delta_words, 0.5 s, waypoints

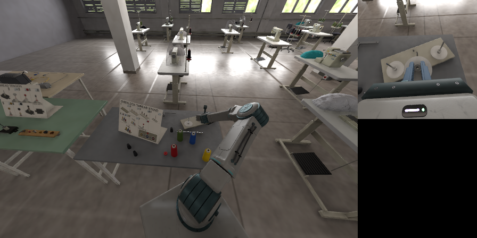R 198 736 776, 0 67 74, 100 -1 1, 17. Base. Head -27 44. Camera 868, 0 70 72, 100 0 0

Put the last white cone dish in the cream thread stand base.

R down 7 away 64 close 17 B500500500 E500500
